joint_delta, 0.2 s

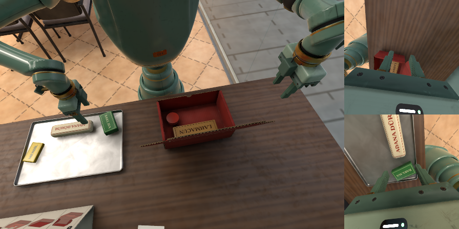R joints 44 82 -60 133 99 -94 -2, 310 -345 919, 0 0 -100, -99 14 0, 72. L joints 77 42 -58 88 131 -142 -3, 521 285 1041, -4 1 -100, 99 -14 -4, 43. Torso joints 357. Base. Camera 750 -112 1482, -49 11 -86, 31 95 -5

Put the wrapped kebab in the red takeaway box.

R474556498477484577411500 B500500500
